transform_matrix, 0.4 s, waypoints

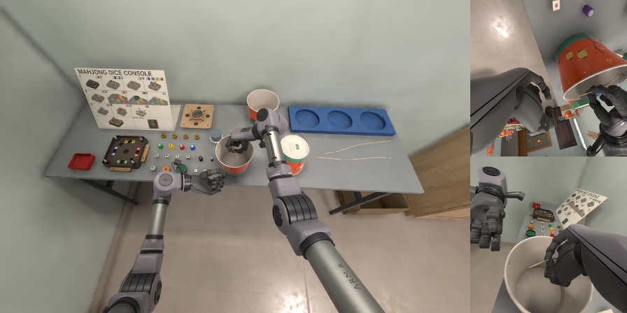R 600 7 927, -29 28 -92, 40 91 15, 0, tips 13 43 108, 21 49 110, 5 45 62, -12 43 55, -28 40 51. L 491 39 951, 31 -92 23, 13 28 95, 5, tips 16 -32 108, 22 -60 110, 5 -44 74, -11 -40 66, -27 -38 60. Base. Head 0 62. Camera 224 0 1596, 47 0 -88, 0 -100 0
right matrix: -0.872 0.396 -0.288 0.600 0.320 0.906 0.276 0.007 0.371 0.149 -0.917 0.927; gripper: 0.000; thumb: 0.013 0.043 0.108; index: 0.021 0.049 0.110; middle: 0.005 0.045 0.062; ring: -0.012 0.043 0.055; little: -0.028 0.040 0.051
left matrix: 0.942 0.129 0.310 0.491 0.265 0.278 -0.923 0.039 -0.206 0.952 0.227 0.951; gripper: 0.005; thumb: 0.016 -0.032 0.108; index: 0.022 -0.060 0.110; middle: 0.005 -0.044 0.074; ring: -0.011 -0.040 0.066; little: -0.027 -0.038 0.060
base: 0.000 0.000 0.000
head: 0.001 1.083

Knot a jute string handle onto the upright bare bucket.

right matrix: -0.809 0.502 -0.305 0.592 0.427 0.860 0.281 0.011 0.403 0.097 -0.910 0.916; thumb: 0.016 0.050 0.105; index: 0.020 0.042 0.105; middle: 0.005 0.045 0.063; ring: -0.012 0.042 0.056; little: -0.027 0.040 0.051
left matrix: 0.942 0.131 0.311 0.491 0.266 0.278 -0.923 0.039 -0.207 0.952 0.227 0.951; gripper: 0.004; thumb: 0.016 -0.033 0.108
